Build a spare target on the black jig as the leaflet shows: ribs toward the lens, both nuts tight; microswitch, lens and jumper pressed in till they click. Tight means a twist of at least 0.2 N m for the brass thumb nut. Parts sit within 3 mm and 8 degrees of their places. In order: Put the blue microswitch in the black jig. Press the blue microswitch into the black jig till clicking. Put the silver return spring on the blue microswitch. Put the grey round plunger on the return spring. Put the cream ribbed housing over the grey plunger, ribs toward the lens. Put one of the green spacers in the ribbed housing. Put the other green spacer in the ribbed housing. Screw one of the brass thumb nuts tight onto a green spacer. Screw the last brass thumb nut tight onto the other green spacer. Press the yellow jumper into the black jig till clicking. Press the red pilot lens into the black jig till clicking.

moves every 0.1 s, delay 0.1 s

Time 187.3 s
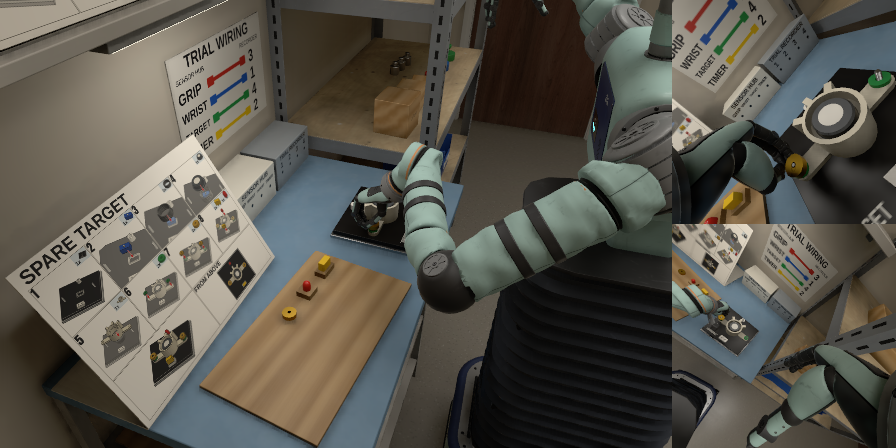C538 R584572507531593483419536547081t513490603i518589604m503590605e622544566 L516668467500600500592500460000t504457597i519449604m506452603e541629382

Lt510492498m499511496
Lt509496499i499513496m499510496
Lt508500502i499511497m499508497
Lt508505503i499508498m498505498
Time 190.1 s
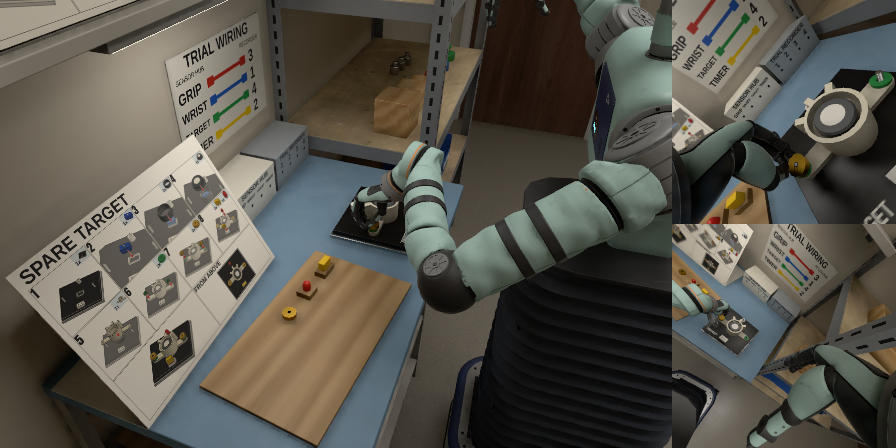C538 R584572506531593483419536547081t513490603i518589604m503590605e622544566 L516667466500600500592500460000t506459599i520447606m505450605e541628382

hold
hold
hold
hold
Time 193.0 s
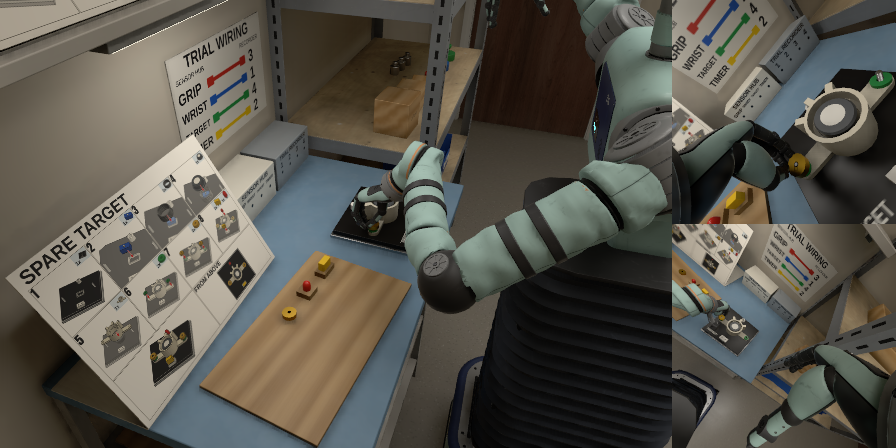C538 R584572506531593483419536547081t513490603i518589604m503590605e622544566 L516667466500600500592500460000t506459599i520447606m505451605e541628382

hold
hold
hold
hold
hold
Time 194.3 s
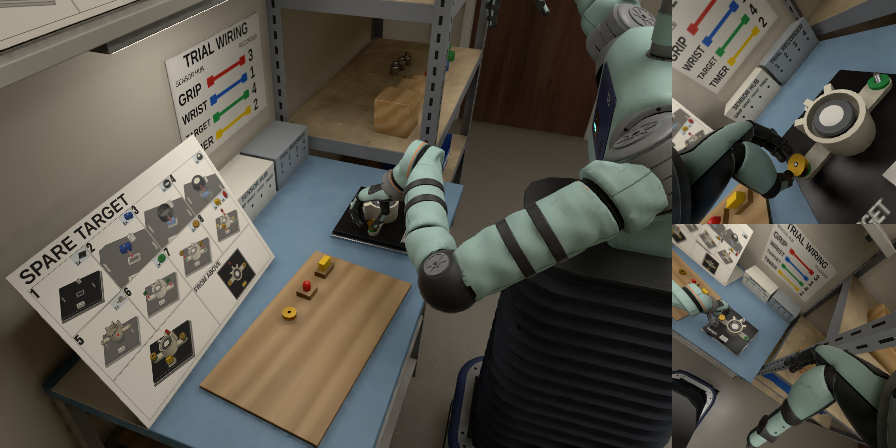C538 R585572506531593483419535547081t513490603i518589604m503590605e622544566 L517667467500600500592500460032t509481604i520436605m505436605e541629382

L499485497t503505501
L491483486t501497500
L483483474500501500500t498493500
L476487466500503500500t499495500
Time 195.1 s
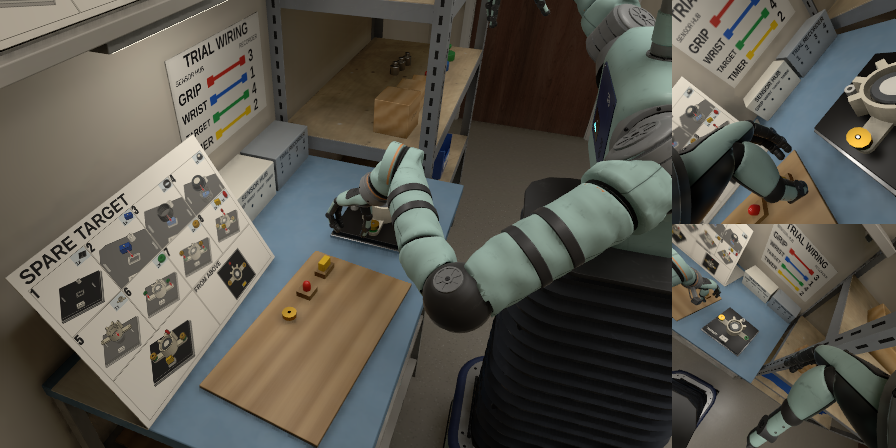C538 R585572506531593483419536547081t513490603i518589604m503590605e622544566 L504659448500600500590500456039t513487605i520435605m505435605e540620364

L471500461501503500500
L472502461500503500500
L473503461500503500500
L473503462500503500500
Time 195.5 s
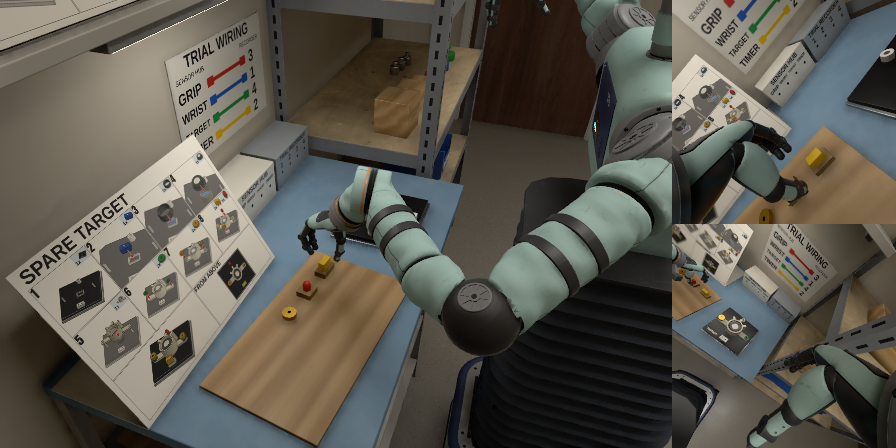C538 R585572506531593483419536547081t513490603i518589604m503590605e622544566 L490660429501600501587500451039t513487605i520435605m505435605e545613349

L475505465500502500500
L479507470500501500500
L483508475500501500500
L487509481
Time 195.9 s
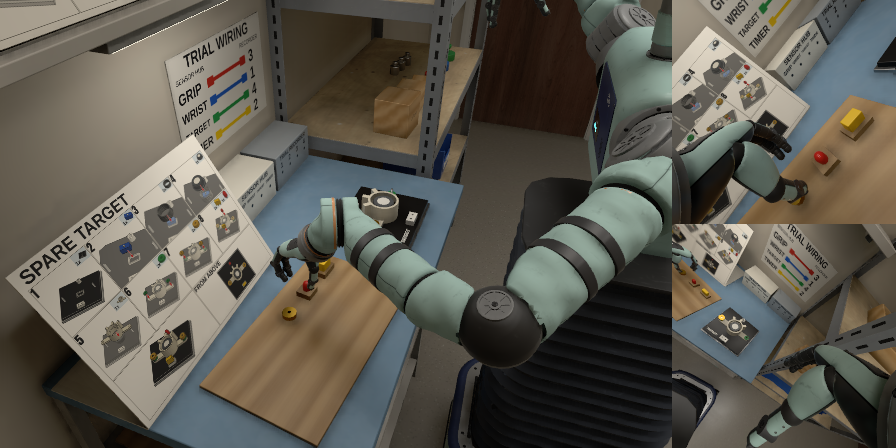C538 R585572506531593483419535547081t513490603i518589604m503590605e622544566 L480663414501600501586499448039t513487605i520435605m505435605e547611345

L491509487
L496505494
hold
hold
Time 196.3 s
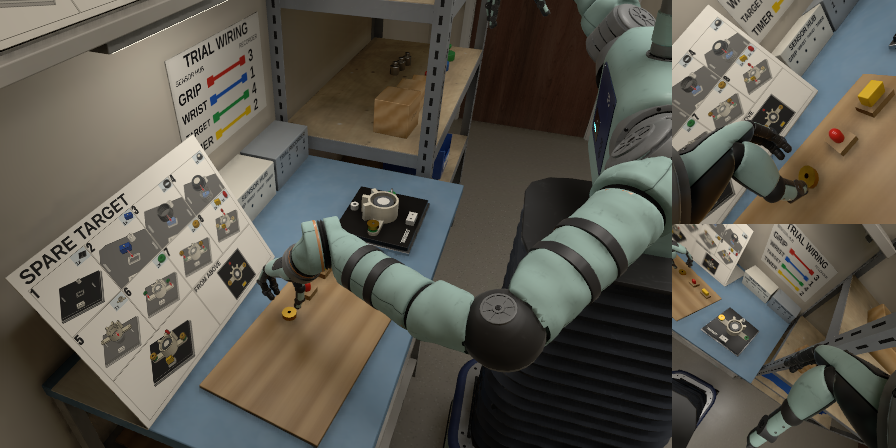C538 R585572506531593483419536547081t513490603i518589604m503590605e622544566 L476666409502600501585499448039t513487605i520435605m505435605e547611345

hold
hold
hold
L502499501
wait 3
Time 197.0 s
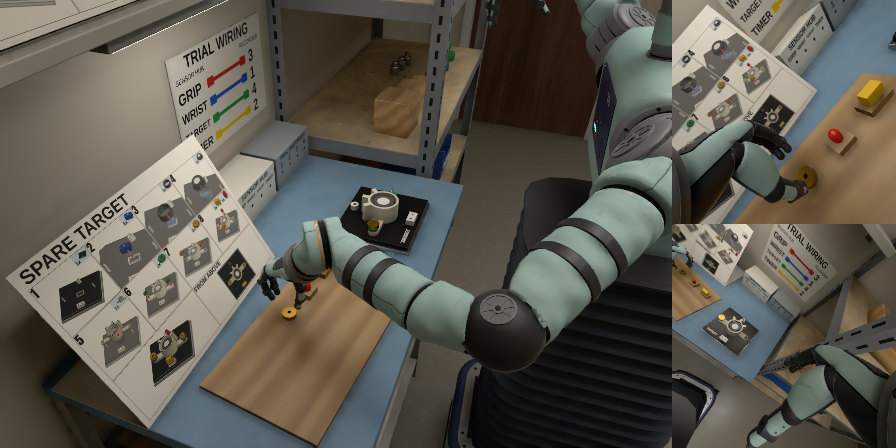C538 R585572506531593483419536547081t513490603i518589604m503590605e622544566 L476666410501600501585499448039t513487605i520435605m505435605e547612345

L502504500
L503509500500500501500
L503512500
L502513500
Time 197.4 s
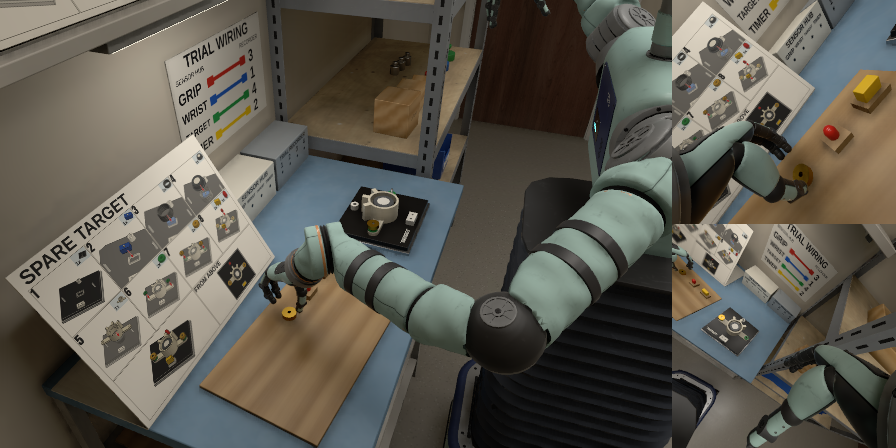C538 R585572506531593483419536547081t513490603i518589604m503590605e622544566 L477669410501600501585500448039t513487605i520435605m505435605e548613345

L502511500
L501508500
L501504500
hold
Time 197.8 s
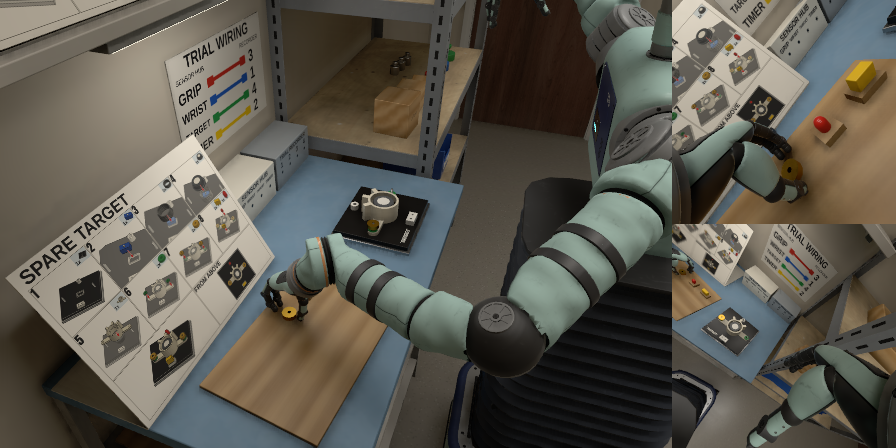C538 R585572506531593483419536547081t513490603i518589604m503590605e622544566 L477675410501600501585500448039t513487605i520435605m505435605e548616346

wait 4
Lt500495500i500505500m500505500
L501498499t500490500i500510500m500511500
Lt500488500i500512500m500512500
Lt500498500i500501500m500501500
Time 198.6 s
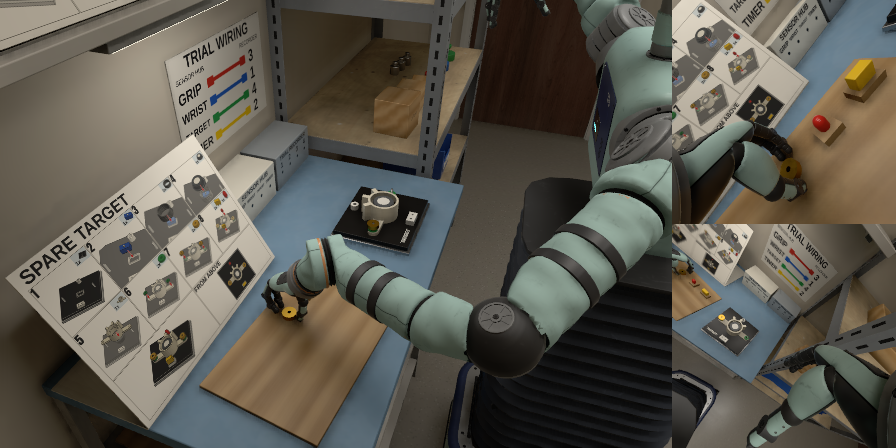C538 R585572506531593483419536547081t513490603i518589604m503590605e622544566 L477675409501600501585500448027t513481605i520441605m505441606e548616346

Lt500494498i499502499m500503498
L500498500t500490497i499503499m500505498
L501495500t501485496i499507498m500508497
L502489500t501488497
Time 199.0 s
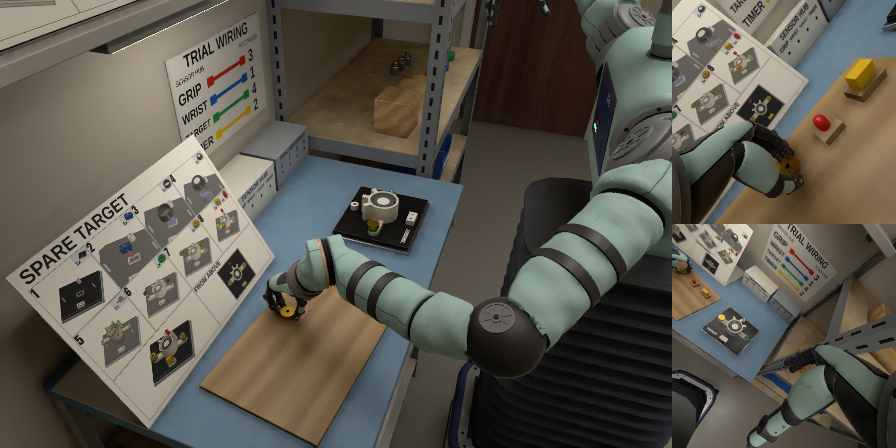C538 R585572506531593483419536547081t513490603i518589604m503590605e622544566 L477675409501600501585500448020t513477604i520444605m505444605e548616346

L503476502
L505466507
L513469521
L520478534e490494509
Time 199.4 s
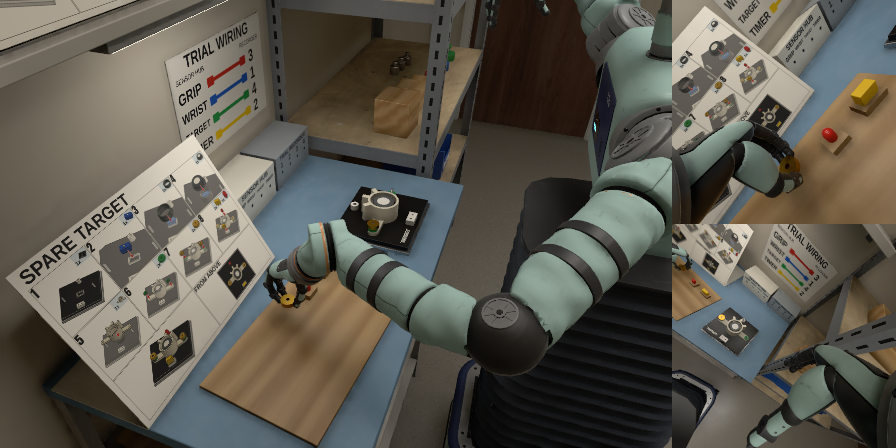C538 R585572506531593483419536547081t513490603i518589604m503590605e622544566 L479664412500600501586500448019t513476604i520446604m505444605e547611345

L524486540e489501515
L526490542
L526493543
L526495543
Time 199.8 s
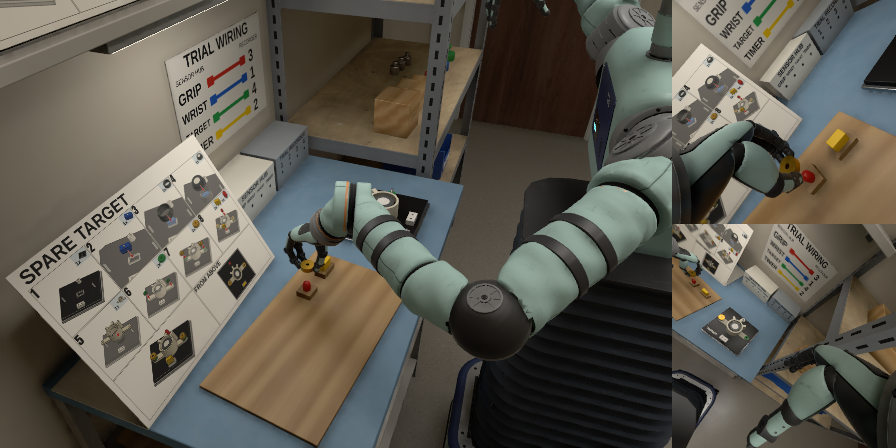C538 R584572506531593483419536547081t513490603i518589604m503590605e622544566 L489659430500600501586500448019t513476604i520446604m505444605e542613352

L526496544
L527496544
L527497545
L526497545
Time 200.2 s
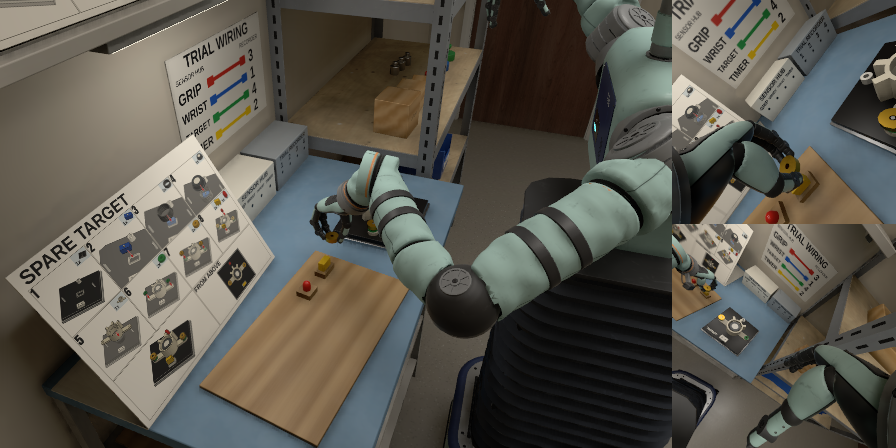C538 R585572506531593483419535547081t513490603i518589604m503590605e622544566 L500658449500600501586500448019t513476604i520446604m505444605e538618366

L525497544
L525497542
L526497542
L527499542
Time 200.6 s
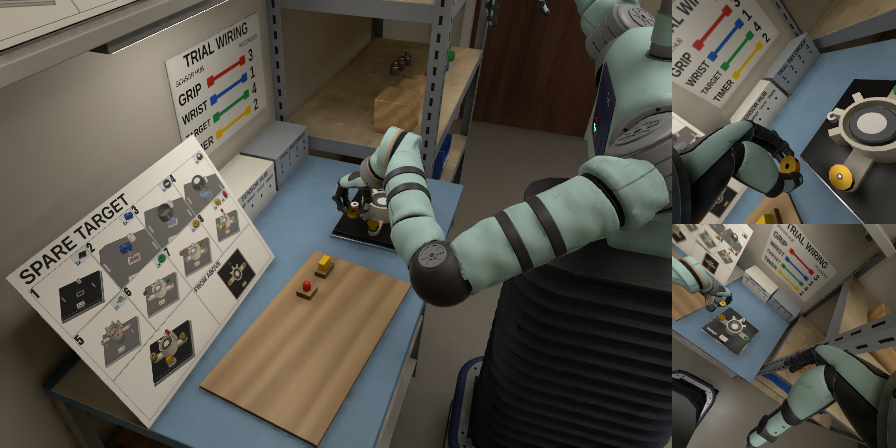C538 R585572506531593483419536547081t513490603i518589604m503590605e622544566 L510658469501600501586500448019t513476604i520446604m505444605e536622384

L527499542
L527498541e505501543
L525499539e506499541
L523500537e509500538
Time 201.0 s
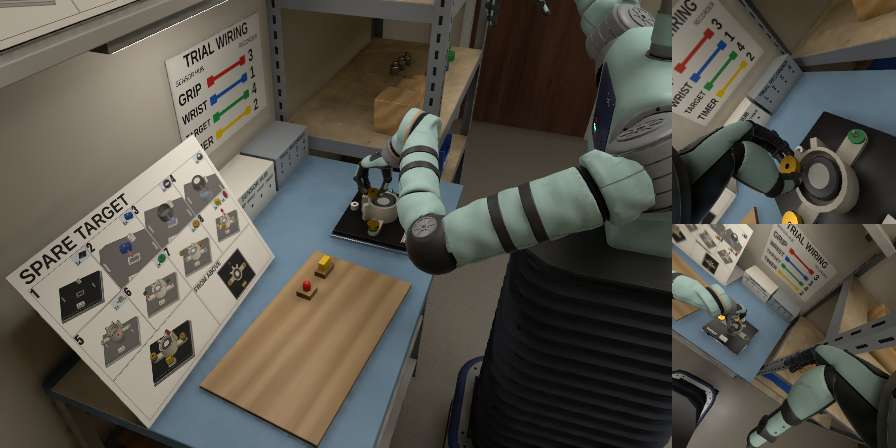C538 R585572506531593483419536547081t513490603i518589604m503590605e622544566 L521658488501600500586500448019t513476604i520446604m505444605e538623403

L520502531e510500533
L515503525
L509508515501500500500
L504512506
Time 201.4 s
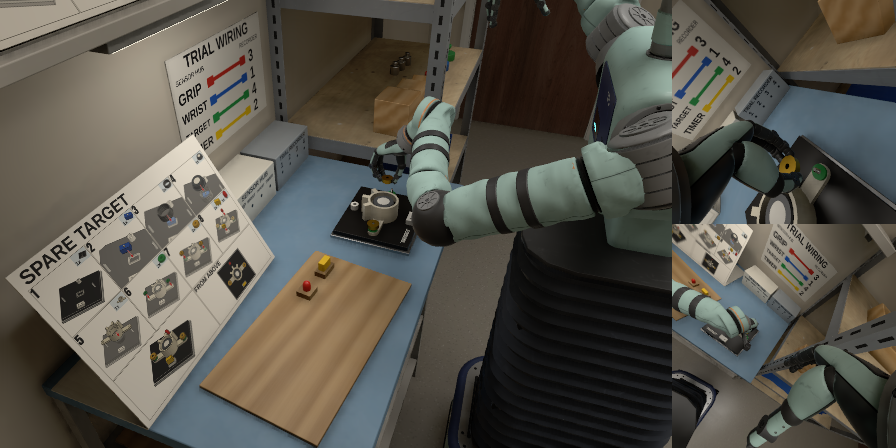C538 R585572507531593483419536547081t513490603i518589604m503590605e622544566 L529660502501600500586500448019t513476604i520446604m505444605e542624414

L502507501
L501501499
hold
hold
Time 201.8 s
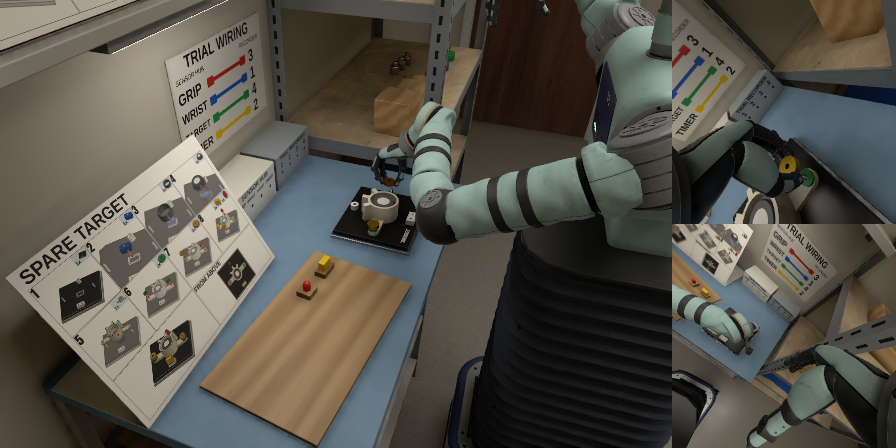C538 R585572506531593483419536547081t513490603i518589604m503590605e622544566 L529663503501600501586500448019t513476604i520446604m505444605e543625415

hold
hold
L500498498
L500498497
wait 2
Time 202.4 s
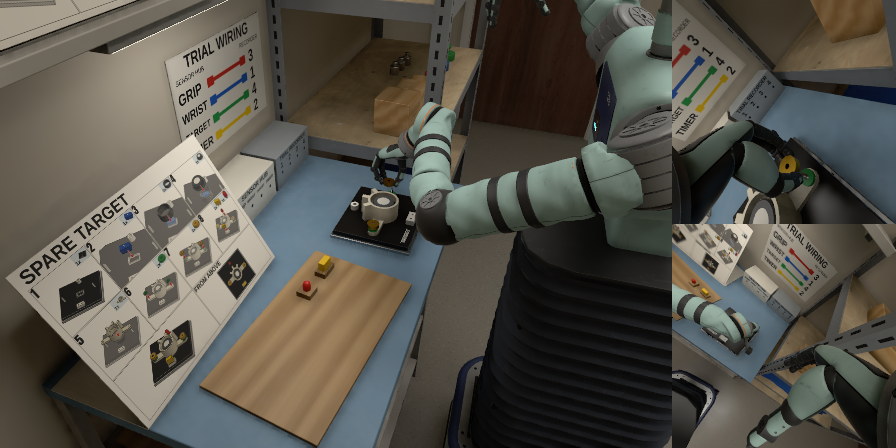C538 R585572506531593483419536547081t513490603i518589604m503590605e622544566 L529663502501600501586500448019t513476604i520446604m505444605e543625414

hold
L502499499
L503500498
L505500498
L505500498
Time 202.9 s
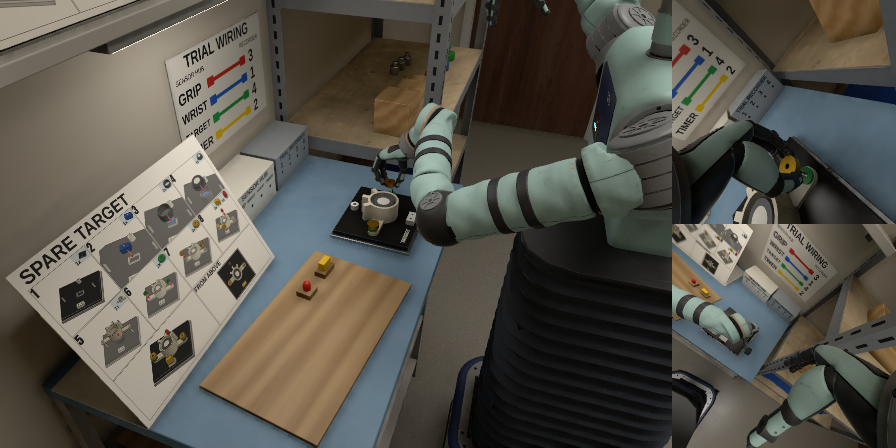C538 R585572507531593483419536547081t513490603i518589604m503590605e622544566 L530663502501600501586500448019t513476604i520446604m505444605e543625414

L504501498
hold
L501500499500498500500
L500500499500494500500
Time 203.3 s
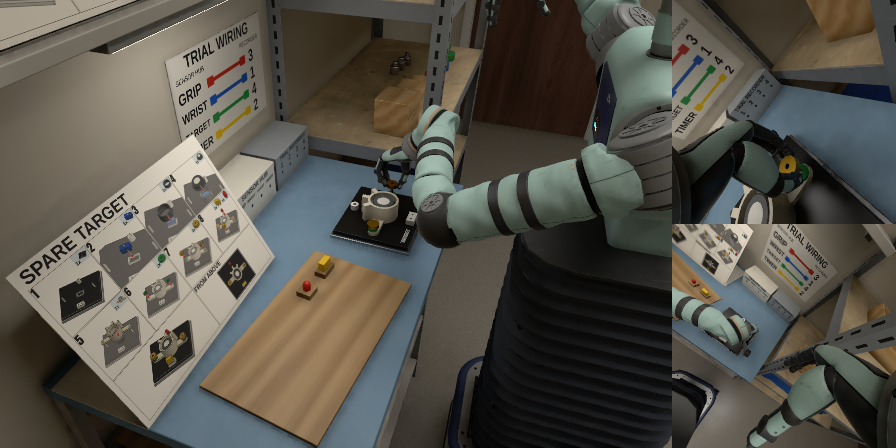C538 R585572506531593483419536547081t513490603i518589604m503590605e622544566 L531664502501600501586500449019t513476604i520446604m505444605e543626414

L500500499
L501500499500503500500
L501500499500506500500
L501499498500499500500
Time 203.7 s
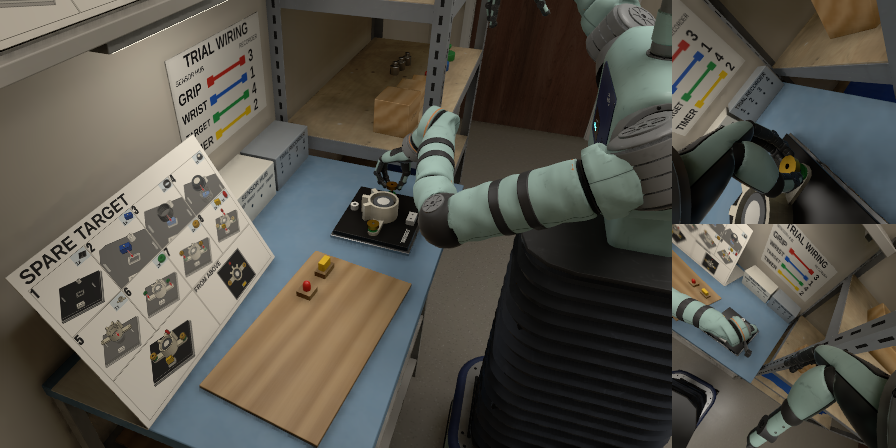C538 R585572507531593483419536547081t513490603i518589604m503590605e622544566 L531665502501600501586500449019t513476604i520446604m505444605e544626414

L500500498
L500501499500501501500
L501501499500504501500
L500500498
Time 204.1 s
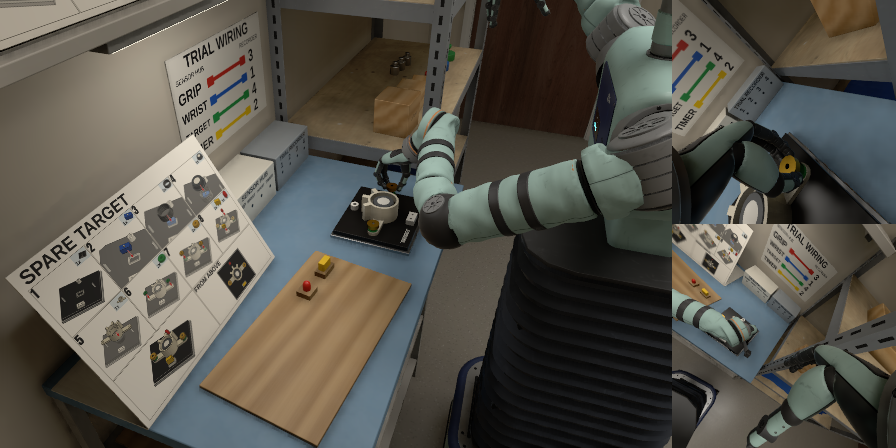C538 R585572507531593483419536547081t513490603i518589604m503590605e622544566 L531666502500600500586500449019t513476604i520446604m505444605e544627414

L500500498
L501501499
L501501499t499488497
L500500499
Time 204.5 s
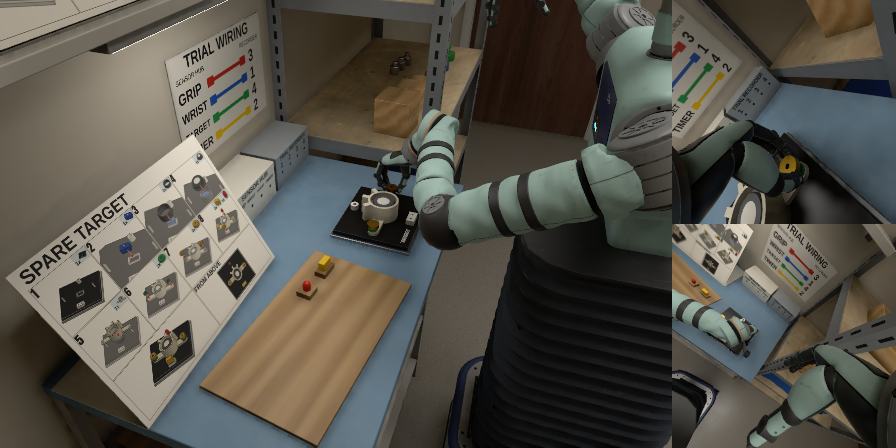C538 R585572506531593483419536547081t513490603i518589604m503590605e622544566 L531667502500600500586500448019t514476604i520446604m505444605e544627414

L500500498
L500500498
hold
hold
hold
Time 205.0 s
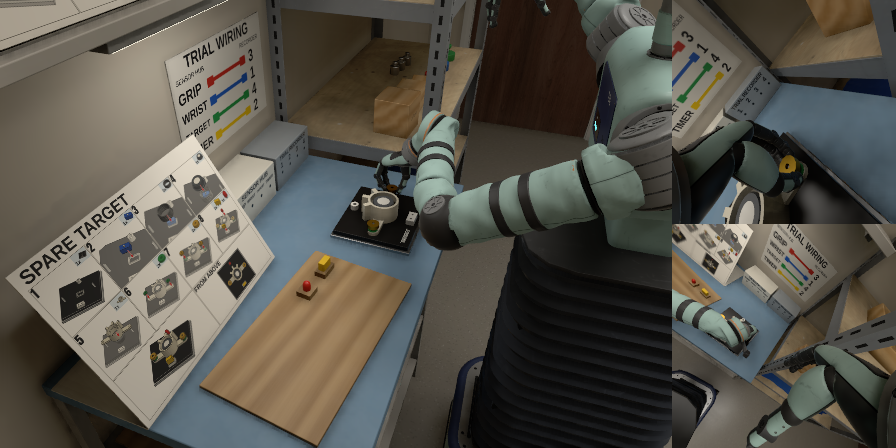C538 R585572507531593483419536547081t513490603i518589604m503590605e622544566 L531667502500600501586500448018t513476604i520446604m505445605e544627414

hold
hold
hold
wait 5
Lt499493498i500502500m500504499
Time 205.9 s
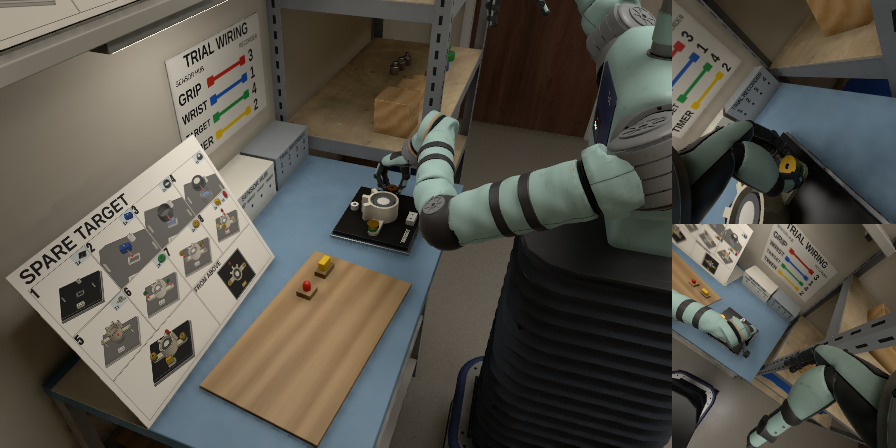C538 R585572506531593483419536547081t513490603i518589604m503590605e622544566 L531667502500600501586500448019t513477604i520446605m505444605e544627414

Lt500499500i500501500m500501500
Lt500501500i500499500m500499500
Lt500501500i500498500m500498500
L500499498t500502500i500497500m500498500
Lt500502500i500497500m500497500
Lt499508500i500492500m500493500
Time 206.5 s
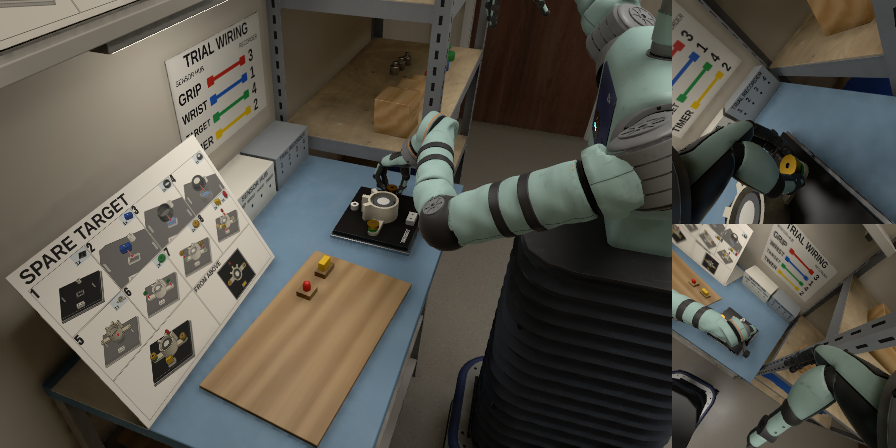C538 R585572506531593483419536547081t513490603i518589604m503590605e622544566 L531668501500600500586500448024t514480605i520443605m505442605e544627414

Lt499511500i500491501m500491500
Lt499509500i500492501m500492500
Lt500505500i500495500
Lt500501500
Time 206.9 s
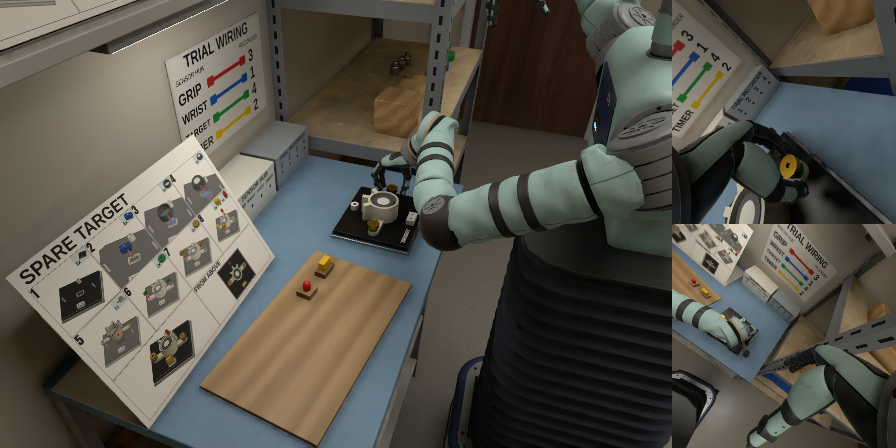C538 R585572506531593483419536547081t513490603i518589604m503590605e622544566 L531668501500600500586500448043t513489605i520434606m505433605e544627414

hold
L499498500i500499500
L496498502
L494498503
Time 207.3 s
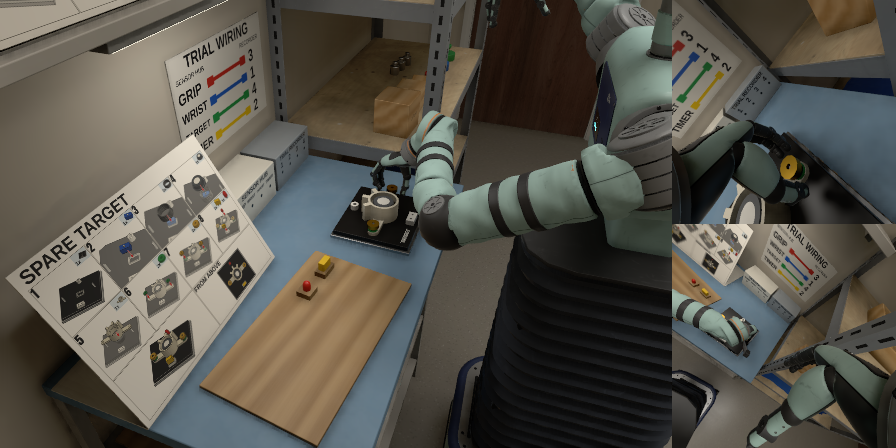C538 R585572506531593483419536547081t513490603i518589604m503590605e622544566 L530667502500600500586500448044t513489605i520432605m505433605e544627414

L492498504
L491498503e496493503
L491499498
L489499494t499494500
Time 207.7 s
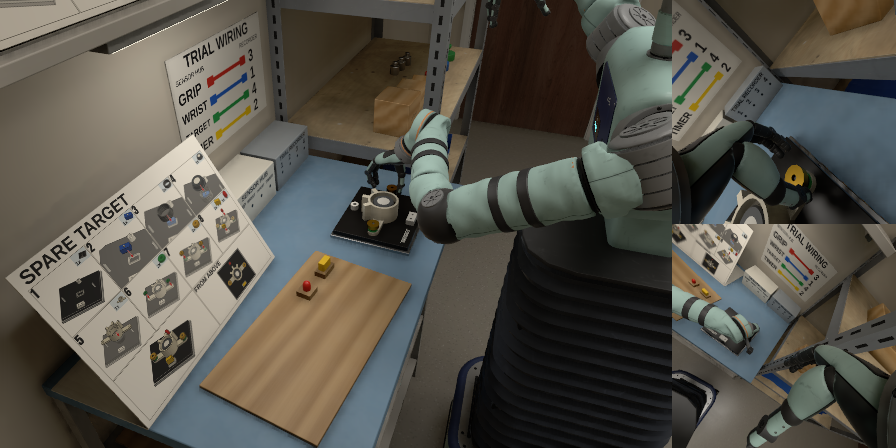C538 R585572506531593483419535547081t513490603i518589604m503590605e622544566 L526667503500600500586500448051t514496605i520432605m505433605e543625415

L488499496t498491500
L488499500t499489499
L491498505t501487499
L495498509t503488499
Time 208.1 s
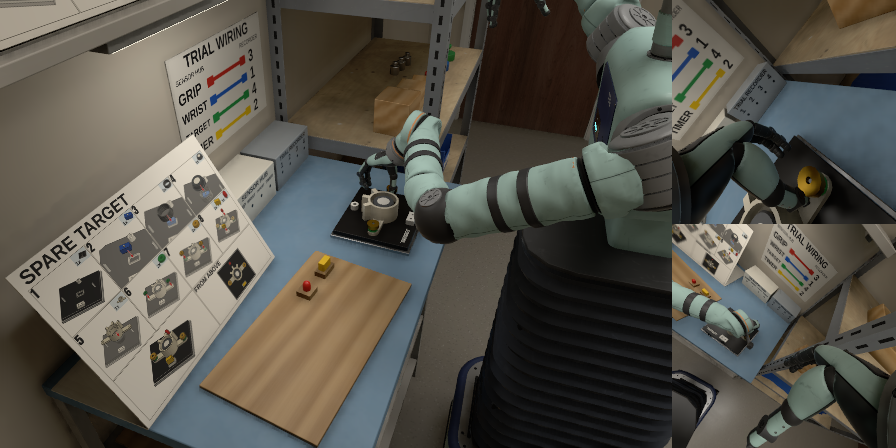C538 R584572506531593483419536547081t513490603i518589604m503590605e622544566 L521668503500600500586500448046t509491604i520432605m505433605e542623415

L501498511t504491500
L505498511t505495500
L509498510t506498501
L511499506t506502501
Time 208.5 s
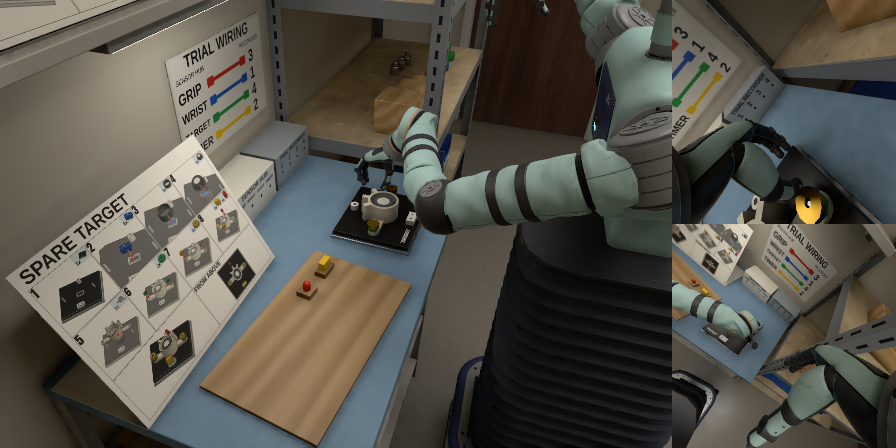C538 R585572507531593483419536547081t513490603i518589604m503590605e622544566 L522667508500600500586500448035t511480603i520432605m505433605e543622420

L512499502t505505501
L511499498t503508501
L509498493t501508501
L506499489t499509501
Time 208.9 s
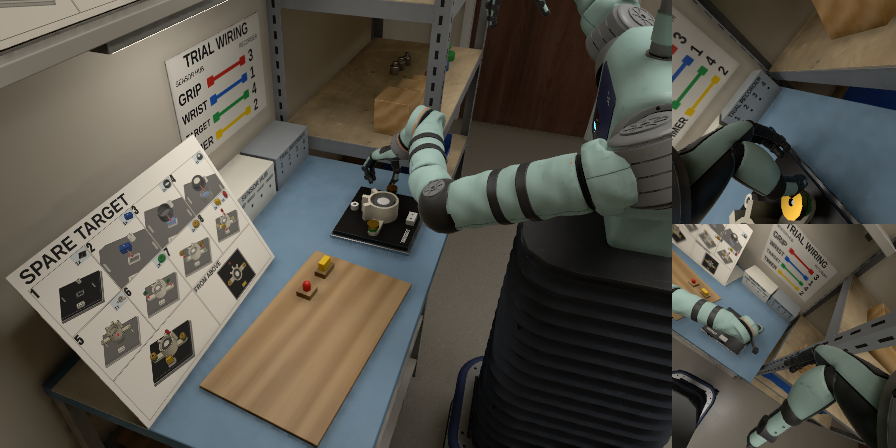C538 R585572507531593483419536547081t513490603i518589604m503590605e622544566 L526667508500600500586500448037t518482604i520432605m505433605e544624420

L502500487t496510501
L498500486t494509500
L494500488t493506500
L490499491t492502499
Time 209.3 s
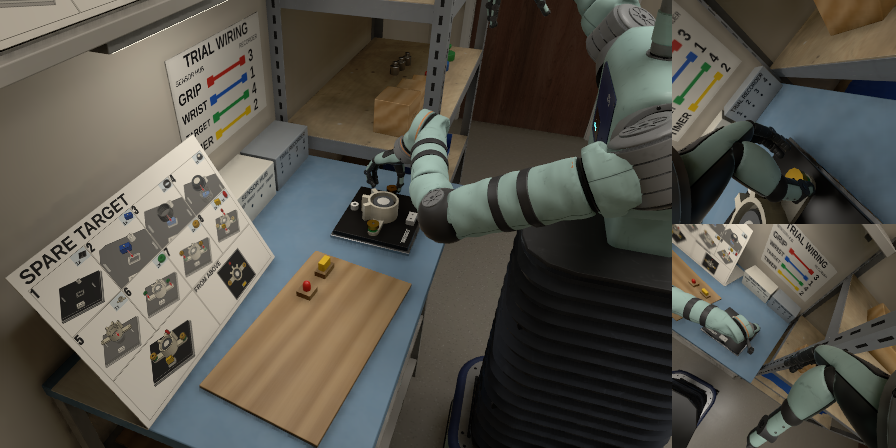C538 R585572506531593483419535547081t513490603i518589604m503590605e622544566 L526668503500600501586500449050t518495605i520432605m505433605e543625415

L489498496t491498499
L489498500t493494499e496493501
L491498505t496491500
L494498508t500490500
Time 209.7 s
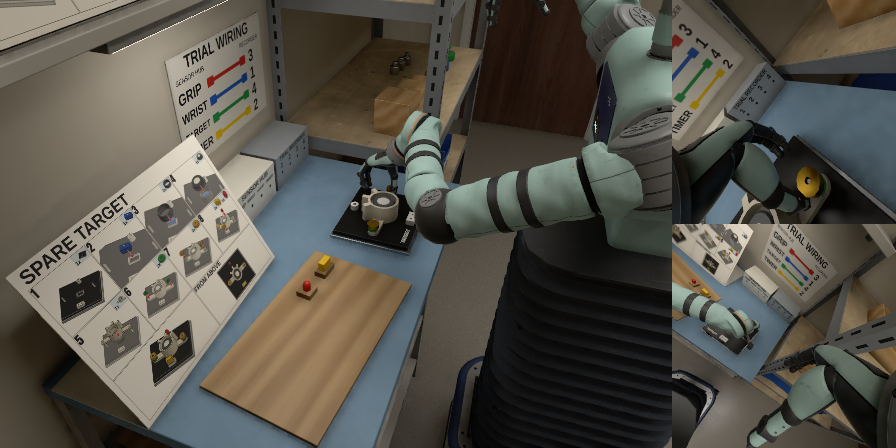C538 R585572506531593483419536547081t513490603i518589604m503590605e622544566 L521668503500600500586500448049t507494604i520432605m505433605e542623416

L500498510t502492500
L504497510t505493501
L509498509t508495501
L512498507t509498501
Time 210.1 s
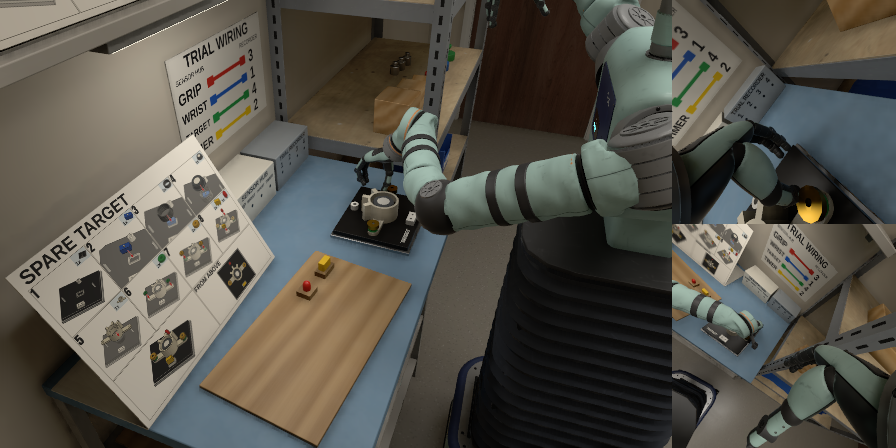C538 R584572506531593483419536547081t513490603i518589604m503590605e622544566 L522668507500600500586500448038t505483603i520432605m505433605e543622420

L513499503t510503501
L513500498t509507501
L510500492t506510501
L506499488t502511501
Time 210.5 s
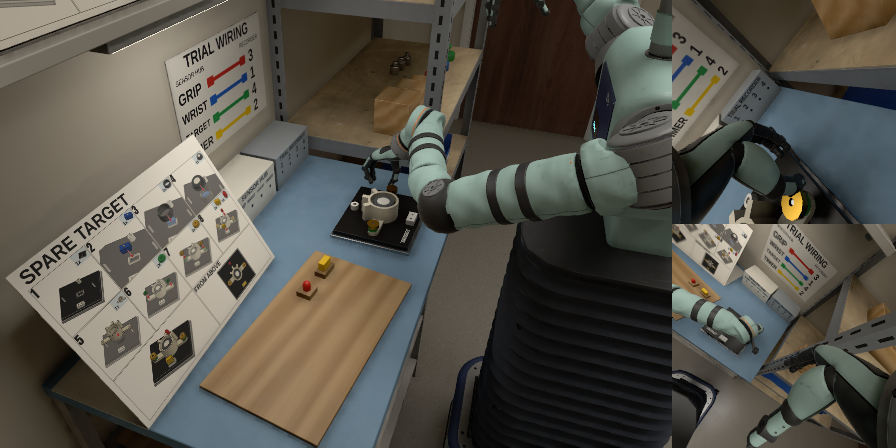C538 R585572507531593483419536547081t513490603i518589604m503590605e622544566 L526668508500600500586500448036t518481604i520432605m505433605e544624420

L501499486t499512501
L497500487t495510500
L493500488t494508500
L491499491500500500500t493503500
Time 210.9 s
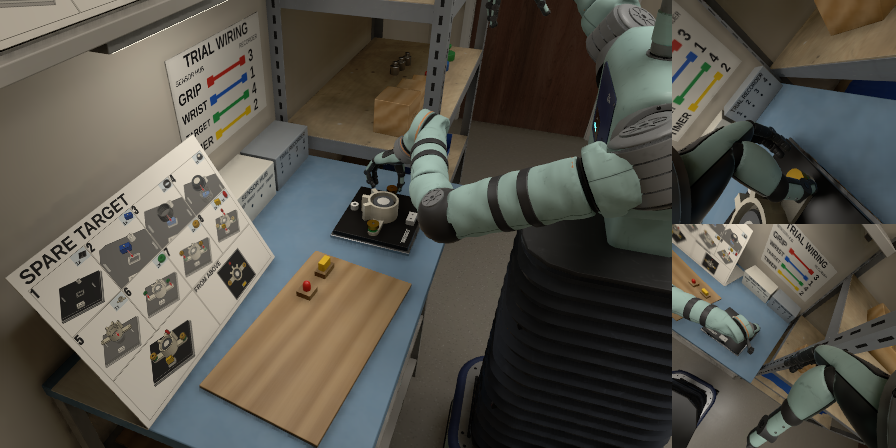C538 R585572507531593483419535547081t513490603i518589604m503590605e622544566 L526668504500600501586500449049t522494604i520432605m505433605e544625416

L489498495t492498500
L488498499t491493500
L490498504t491489500
L494498508t495487500
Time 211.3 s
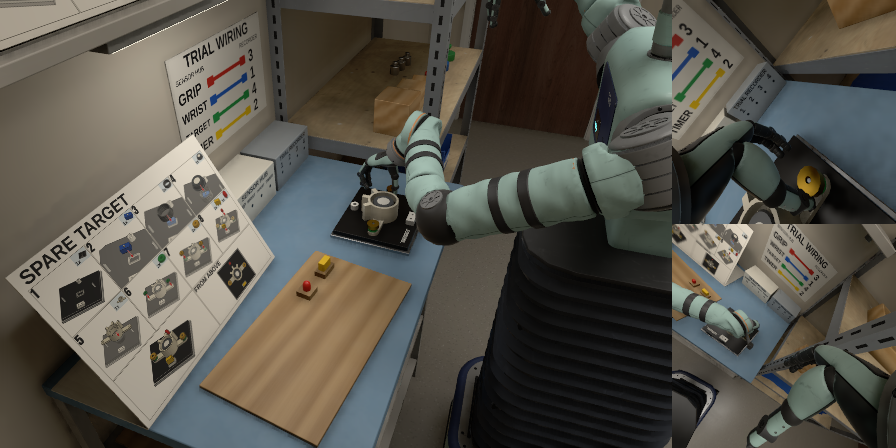C538 R585572506531593483419535547081t513490603i518589604m503590605e622544566 L522668503501600500586500449053t509498604i520432605m505433605e542624415

L499499511t499487500
L504499511t504488500e502495512
L508498510t507491500
L511498507t509496501
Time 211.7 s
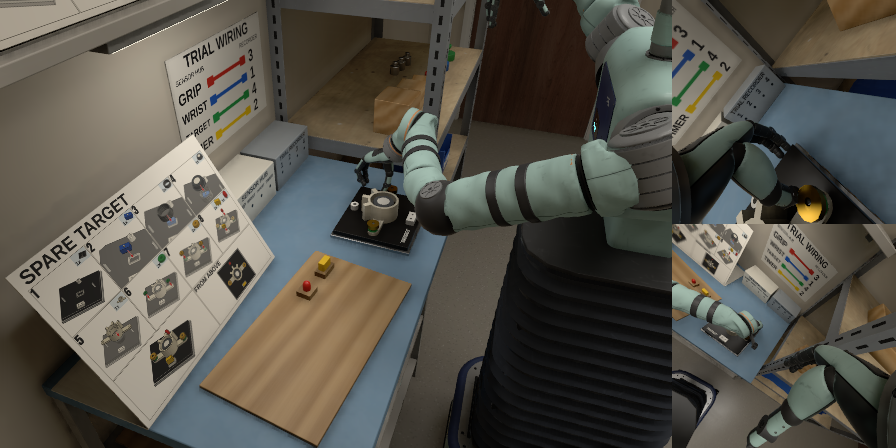C538 R584572506531593483419536547081t513490603i518589604m503590605e622544566 L521668507500600500586500448040t504485603i520432605m505433605e543623419

L513499503t510501501
L513499498t509505502
L510499493t507509501
L506500489t503511501
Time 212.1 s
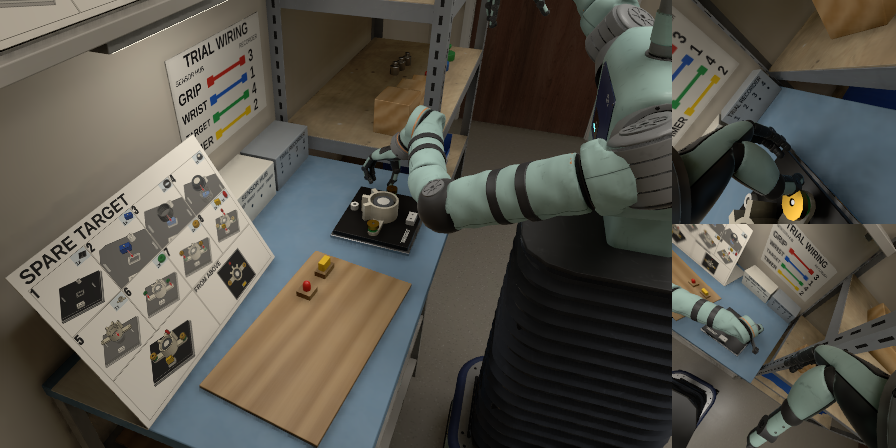C538 R585572507531593483419536547081t513490603i518589604m503590605e622544566 L526668508500600501586500449034t517479604i520432605m505433605e544624420

L503500487t499512501
L499500486t496512501
L493500487t494510500
L489499490
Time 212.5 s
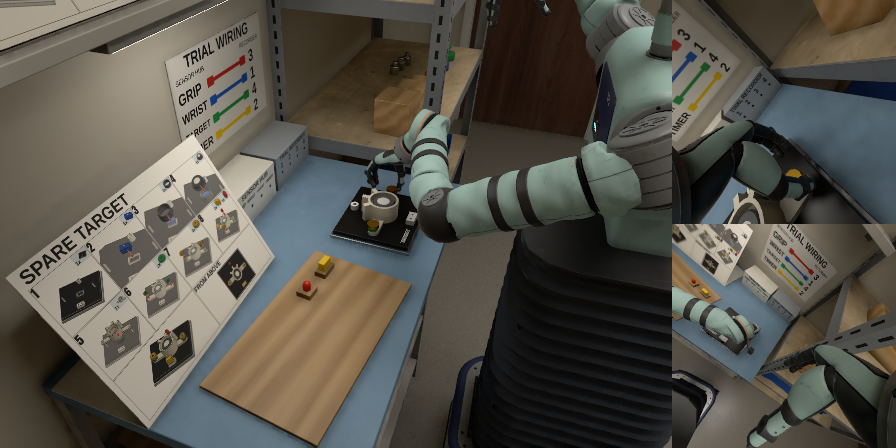C538 R585572507531593483419535547081t513490603i518589604m503590605e622544566 L527668504501600501586500449047t522492605i520432605m505433605e544625416

L488499494t492500500
L488499499t491494500
L490499505t491490500
L494499509t494487500
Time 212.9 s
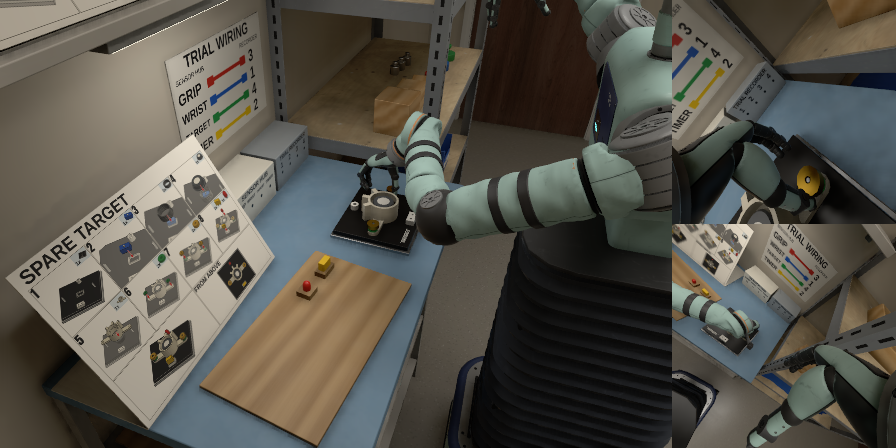C538 R585572506531593483419535547081t513490603i518589604m503590605e622544566 L522668503501600500586500449054t509499604i520432605m505433605e542624415

L499498511t499487500
L504498511t504488500
L509498510t507491500
L512498507t510496501
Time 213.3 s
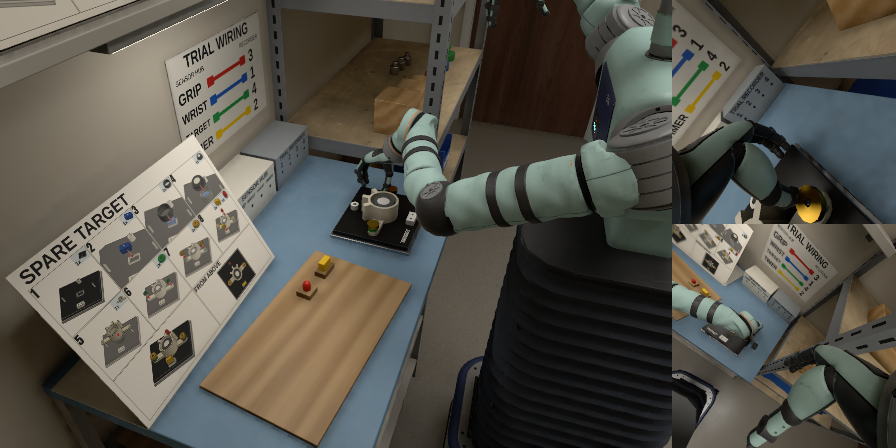C538 R584572506531593483419536547081t513490603i518589604m503590605e622544566 L522668507501600500586500448038t504483603i520432605m505433605e544623420

L513498503t511501501
L512499498t510506502e501501500
L510500493t507510502e499502495
L506499489t503511502
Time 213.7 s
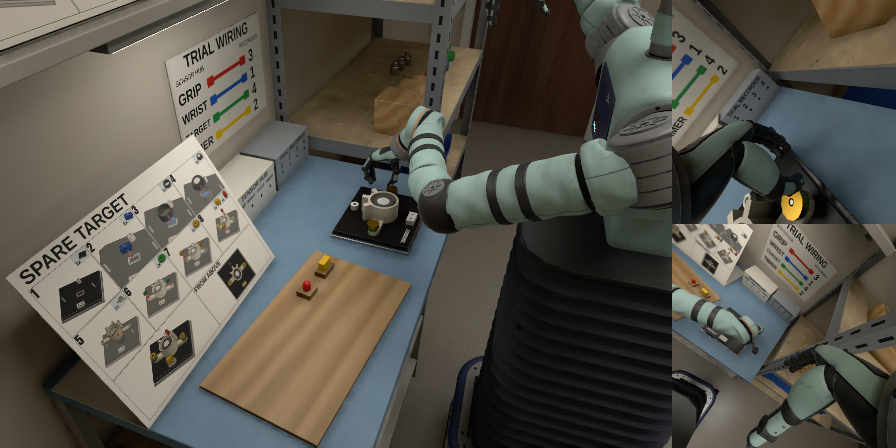C538 R585572507531593483419536547081t513490603i518589604m503590605e622544566 L526668508500600501586500448035t517480604i520432605m505433605e544624420

L502499486t500512501
L498499486t496511500
L493500488t494509500
L491499491t493505500
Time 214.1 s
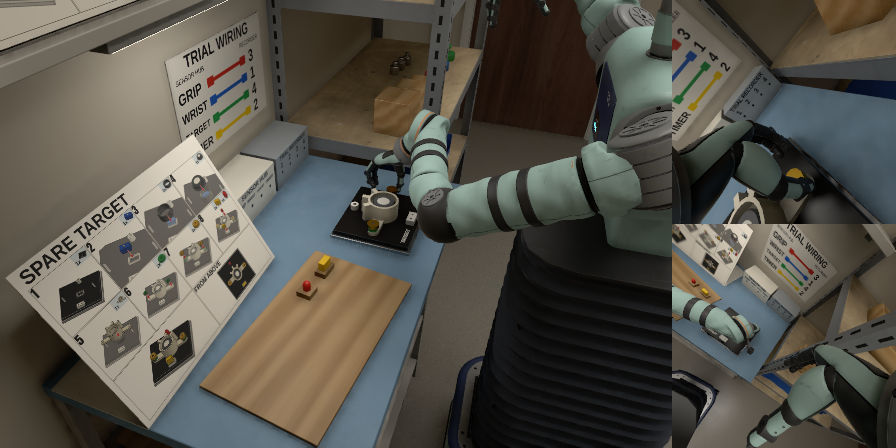C538 R585572507531593483419536547081t513490603i518589604m503590605e622544566 L527668504501600501586500449047t521492605i520432605m505433605e543625416

Lt492500500
Lt491495500
Lt492492499
Lt494490499
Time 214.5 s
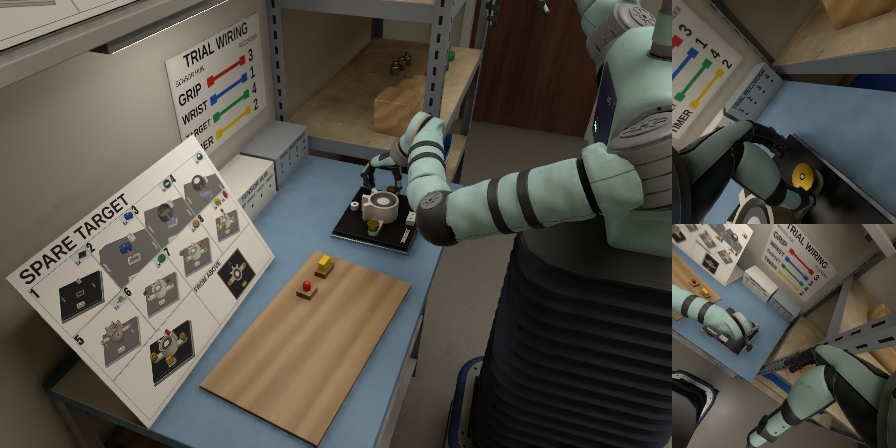C538 R585572506531593483419536547081t513490603i518589604m503590605e622544566 L525668502501600501586500449052t511497604i520432605m505433605e543625414

L499499499t497489499
L496499499t501491500
L493498501
L493498504t504494501
